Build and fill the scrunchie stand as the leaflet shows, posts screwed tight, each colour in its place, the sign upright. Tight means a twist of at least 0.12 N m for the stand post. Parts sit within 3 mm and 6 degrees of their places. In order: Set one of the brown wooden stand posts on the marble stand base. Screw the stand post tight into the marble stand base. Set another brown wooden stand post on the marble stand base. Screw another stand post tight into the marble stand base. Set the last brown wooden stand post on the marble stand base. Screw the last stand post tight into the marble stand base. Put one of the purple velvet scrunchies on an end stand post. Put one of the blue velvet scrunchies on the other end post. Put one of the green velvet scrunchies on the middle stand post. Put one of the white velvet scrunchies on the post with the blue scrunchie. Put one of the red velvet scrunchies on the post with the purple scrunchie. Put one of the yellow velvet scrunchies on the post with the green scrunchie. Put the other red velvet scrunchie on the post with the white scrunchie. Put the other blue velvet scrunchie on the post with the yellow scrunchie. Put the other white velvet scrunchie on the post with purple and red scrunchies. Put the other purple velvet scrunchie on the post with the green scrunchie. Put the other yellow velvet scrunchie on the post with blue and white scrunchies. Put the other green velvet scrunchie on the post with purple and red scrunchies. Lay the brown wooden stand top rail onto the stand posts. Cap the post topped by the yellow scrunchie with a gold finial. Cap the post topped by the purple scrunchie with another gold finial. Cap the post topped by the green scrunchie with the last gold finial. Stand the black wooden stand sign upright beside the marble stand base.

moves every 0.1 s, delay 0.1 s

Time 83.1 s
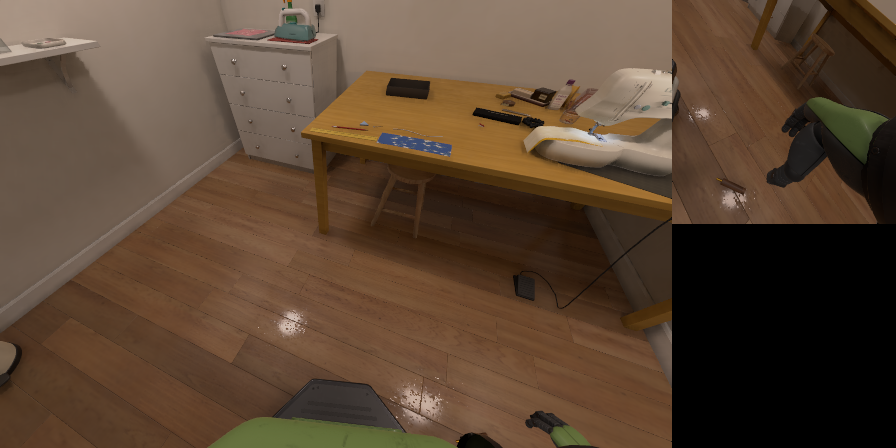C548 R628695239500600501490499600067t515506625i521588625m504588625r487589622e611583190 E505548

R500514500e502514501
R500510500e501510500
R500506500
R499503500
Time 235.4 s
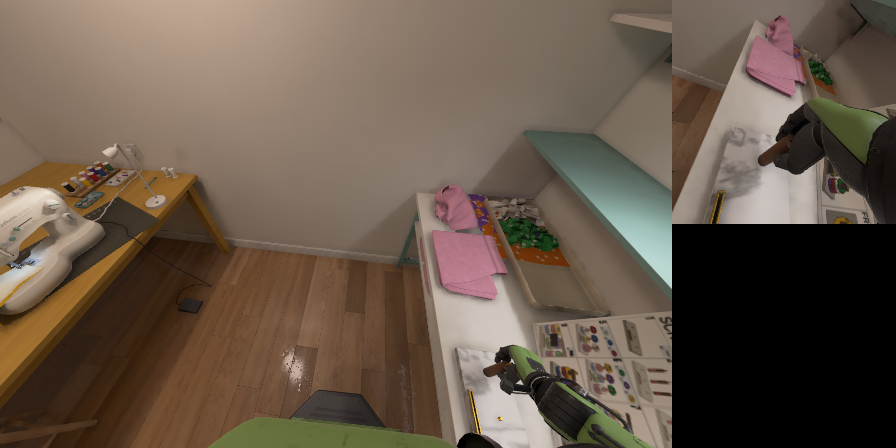C548 R612678278500600500555500583017t515531623i524563625m506563625r490542556e613588198 E505548

R500501500500519500500i498492498
R500501499500519500500
R500500499500520500500
R500500500500518500500t502511497i498491497
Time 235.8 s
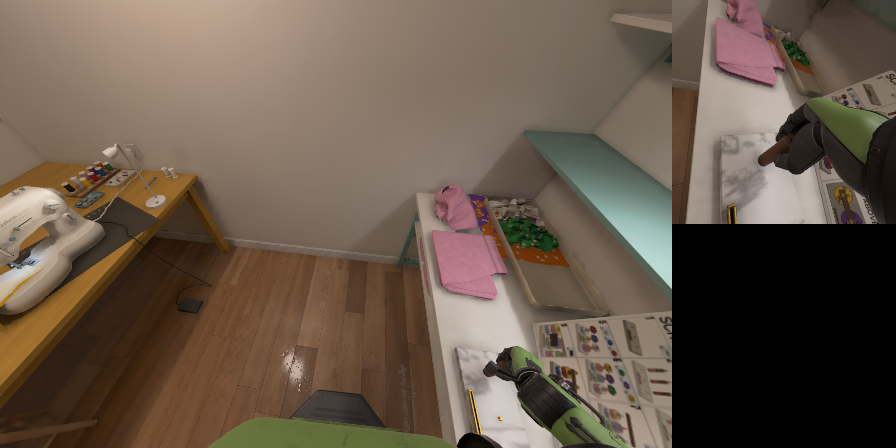C548 R612678278500600501577499564017t515532623i524563626m506563625r490543556e607597197 E505548

R500500500500513500500
R500500499500508500500
hold
hold
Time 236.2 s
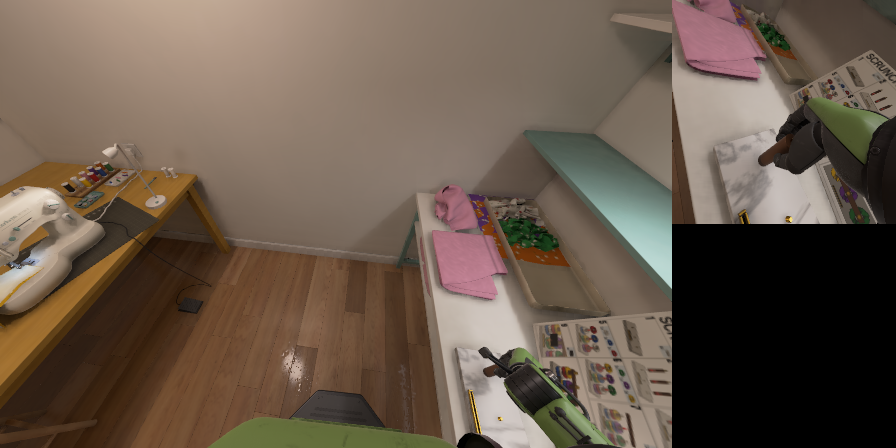C548 R612678278500600501587500550017t515531623i524563625m506563625r490543556e604602197 E505548

R500500500499503500500
R499500500499507500500
R499500499500512500500
R500500499500515501500
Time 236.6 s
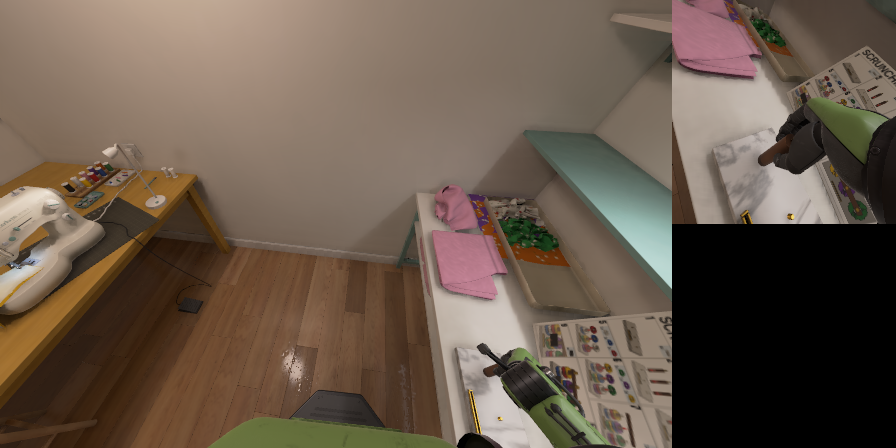C548 R612678278500600500590500543017t515531623i524563625m506563625r490543556e602605198 E505548

R500500500500517501500
R500500500500518501500
R500500499499518501500
R500500499499518500500
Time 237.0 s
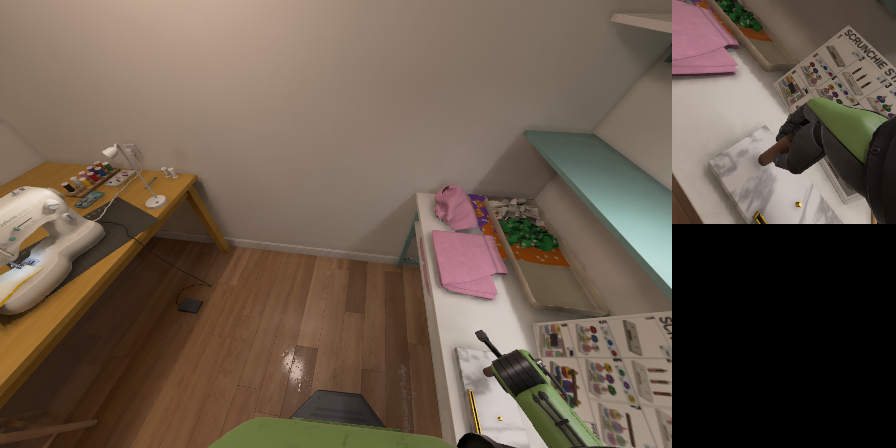C548 R612678279499600500598501519017t515531623i524563625m506563625r490543556e597612202 E505548

R500500499500518500500
R499500499500518500500
R499500499500518500500
R499500499499518500500
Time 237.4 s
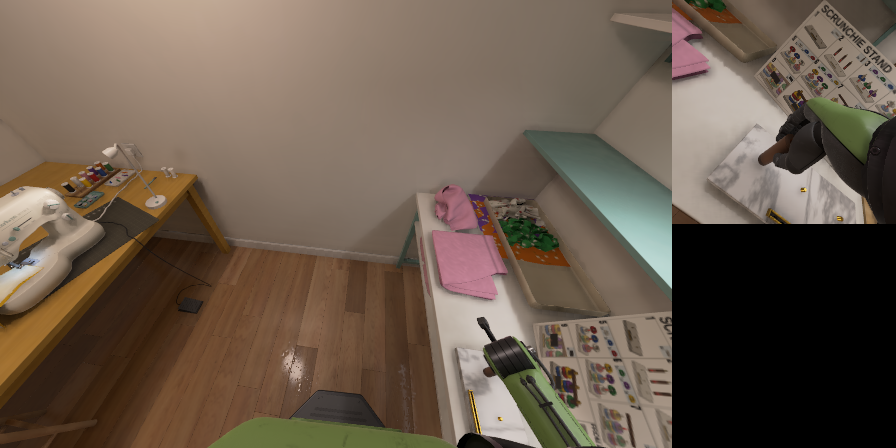C548 R612678278498600500600502493017t516531623i524563625m506563625r490543556e593617207 E505548

R499500499499518500500
R500500499500518499500
R499500499500518499500
R499499499499517499500
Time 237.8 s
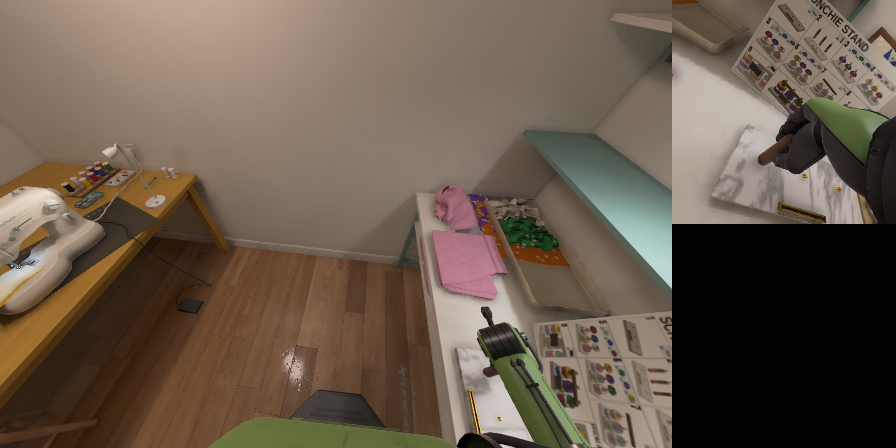C548 R612678278499600501594501467017t516531624i524563625m506563625r490543556e590622213 E505548

R499499499499514499500
R499500499500510499500
R499500499500505499500t499511497m500496499
hold
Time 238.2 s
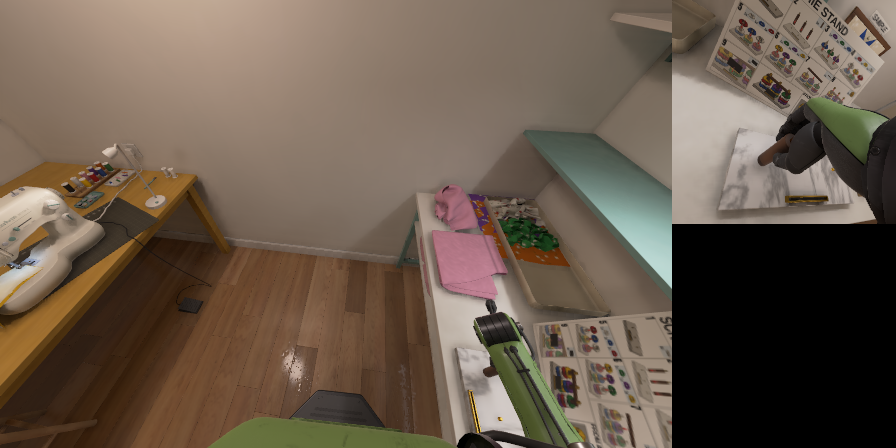C548 R612678278501600500587500450017t516531624i524563625m506563625r490543556e588623217 E505548

hold
Rt500505499i499495499m500498499
Rt501500500i500501500m500500499
Rt500499500i500502500m500502500
Rt500497500i500503500m500503500
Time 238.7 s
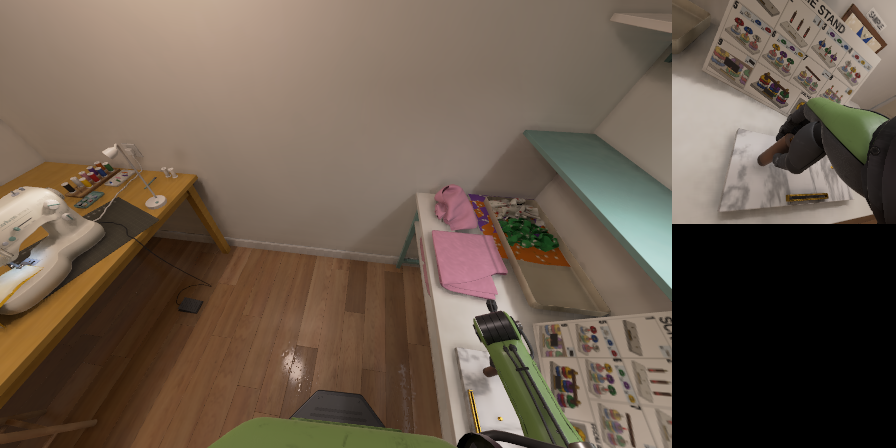C548 R612678278501600500587499450019t516530624i524565626m506564625r490543556e588624217 E505548

Rt500496500i500503500m500504500
Rt500492500i500508500m500508500r500499502
Rt499492500m500507500r500499505
Rm500506501r500499505
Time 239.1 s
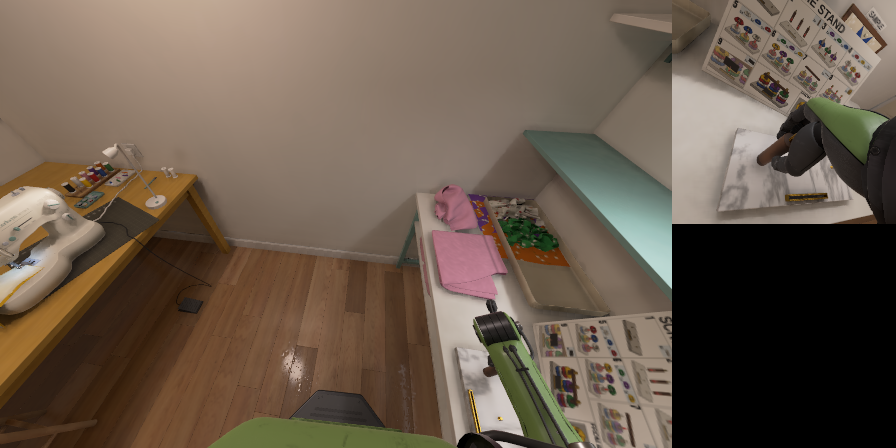C548 R612678278501600500587499450034t516523624i524572626m506571625r490542558e588624217 E505548

Rr500499505
Rr500499505
Rr500499505
hold
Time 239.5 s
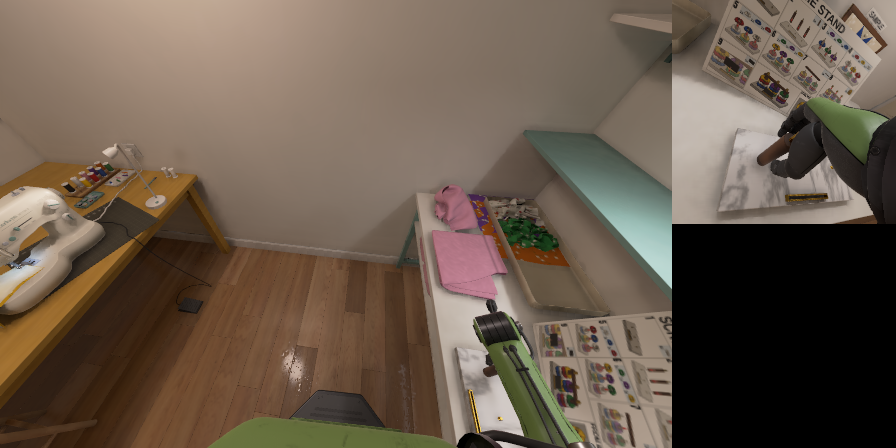C548 R612678278501600500587499450038t515520624i524574626m506574626r490541564e588623217 E505548

R500499500500498500500
R500500500500495500500
R500500500500490501500
R500500500500484501500
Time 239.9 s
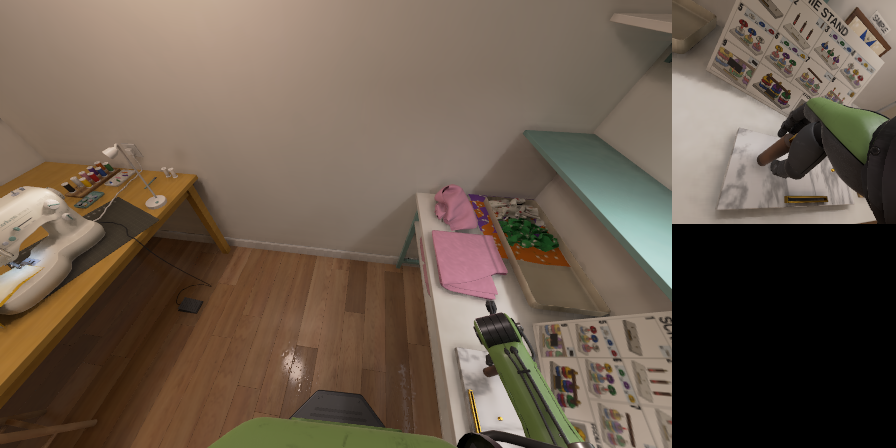C548 R612678278500600500590500457039t515520624i524574626m506574626r490540566e589623215 E505548

R500500500501481501500
R500500499501480501500
R500500499500480501500
R499500500500480500500
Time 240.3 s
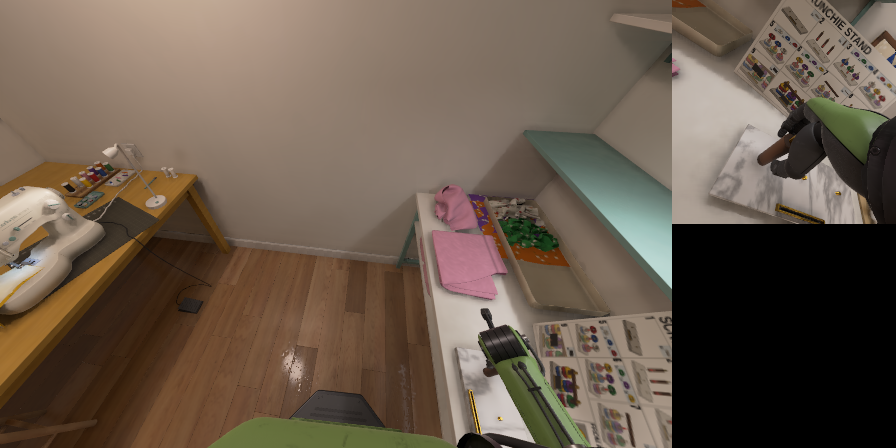C548 R612678278499600500599501485039t515520624i524574626m506574626r490540566e592618208 E505548

R500500501500480500500
R500500500500480500500
R500500500501480500500
R499500500501480500500
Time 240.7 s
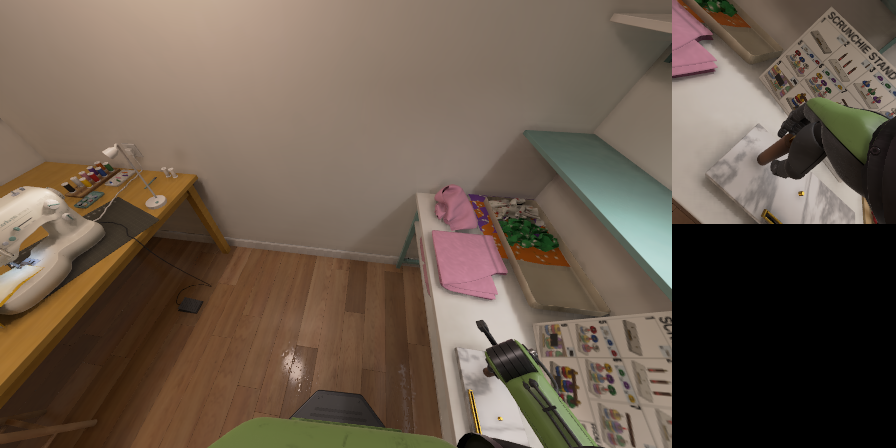C548 R612678278499600500599501514039t515520624i524574626m506574626r490540566e597612202 E505548

R499501500500480500500
R500501500500480499500
R500500500501480499500
R500500500501481500500
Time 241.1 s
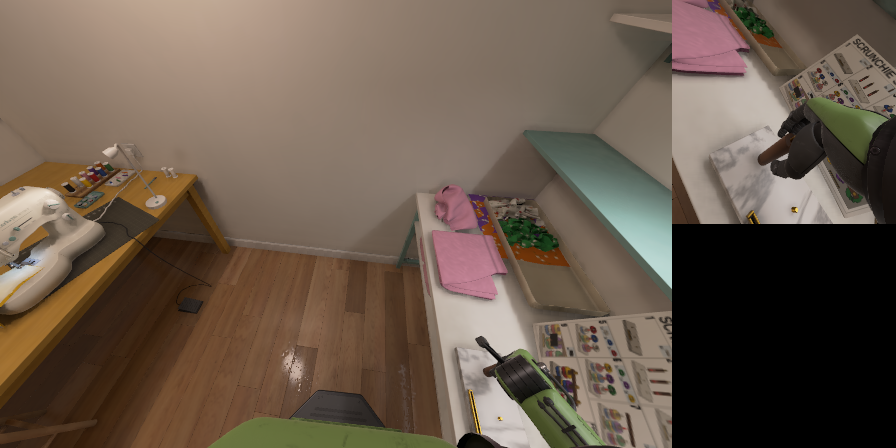C548 R612678278500600500590500543039t515520624i524574626m506574626r490540566e602604198 E505548

R499500500501481500500
R499500500500480500500
R500500500500480500500
R500500500500480500500
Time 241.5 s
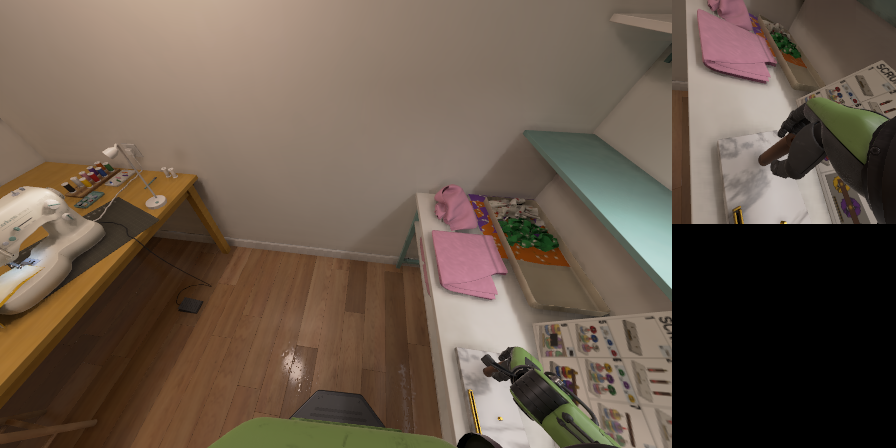C548 R612678278500600501574499567039t515520624i524574626m506574626r490540566e608595197 E505548

R501500499500480500500
R501499499500480500500
R500499500500480500500
R500500501500481500500
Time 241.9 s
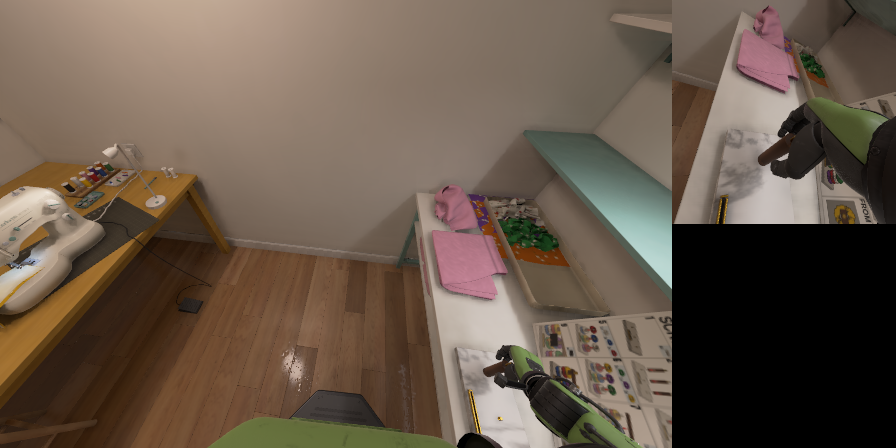C548 R612678278500600500551500586039t515520624i524574626m506574626r490540566e615586199 E505548

R500500500500481500500
R500499500500480500500
R500499500500480500500
R501500500501480500500
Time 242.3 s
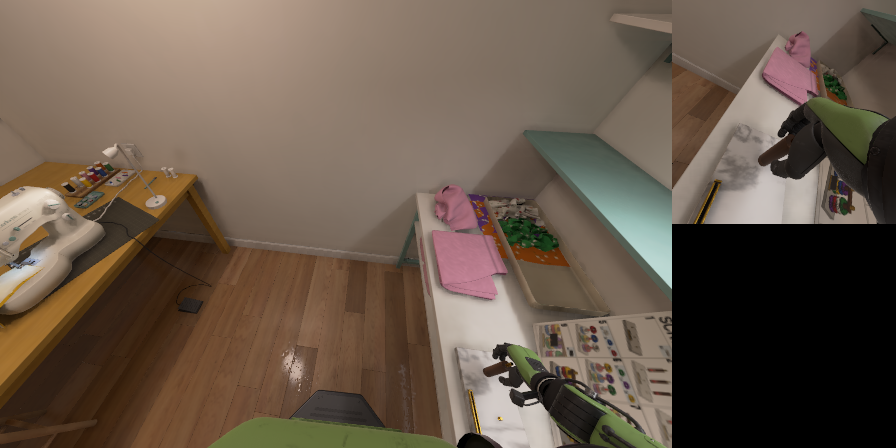C548 R612678278500600500524500597039t515520624i524574626m506574626r490540566e619579203 E505548

R500500500501483500500
R500499499501487500500
R500499500501492500500
hold
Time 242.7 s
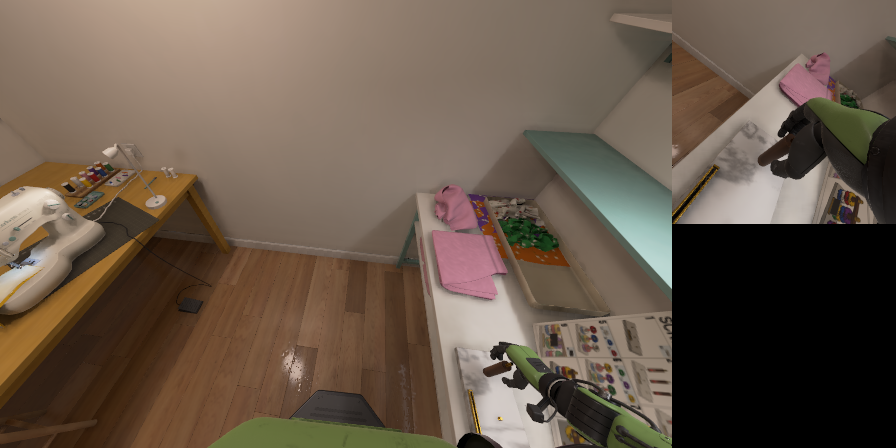C548 R612678278500600501504499600039t515520624i524574626m506574626r490540566e621576205 E505548

hold
hold
Rt500507501i500491500m500491500
Rt500503500i499497499m500497499
Rt501518496i499490498m500491497r500500498
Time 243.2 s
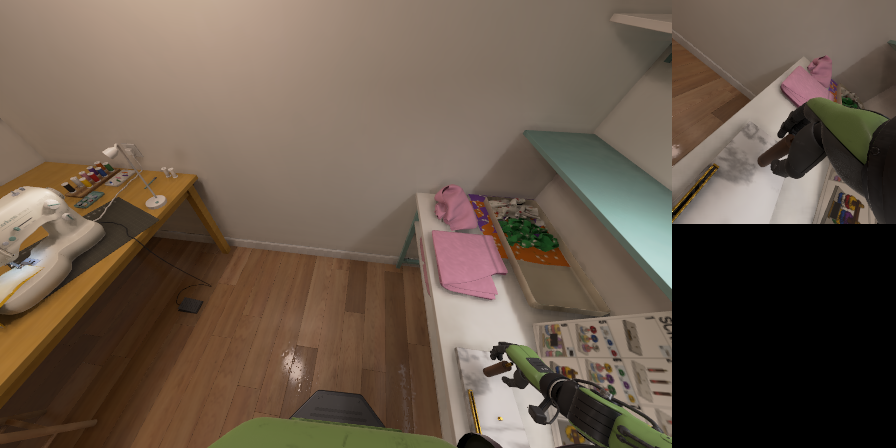C548 R612678278500600502504498600029t515524624i524569626m506568626r490540566e621576205 E505548

Rt500504500i500494500m500495500r500500501
Ri500497501m500497501r500500501
Rt499493502i500501501m500498502r500500501
Rt501510497i499495498m500496498r500500499
